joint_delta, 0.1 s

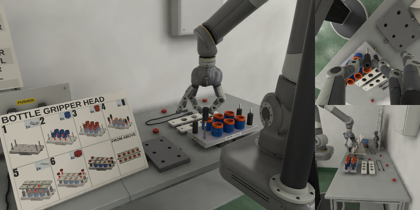R joints 26 -17 29 138 -11 65 -58, 358 28 179, 4 -4 -100, 78 63 0, 18, tips 0 -22 175, 30 99 175, 0 19 178, -30 95 176. Torso joints 750. Base. Camera -268 625 524, 80 -48 -36, -53 -85 -4

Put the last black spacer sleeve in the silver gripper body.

R500504502503501493504485t500508497i500500500m500485494r500500500 B500500500
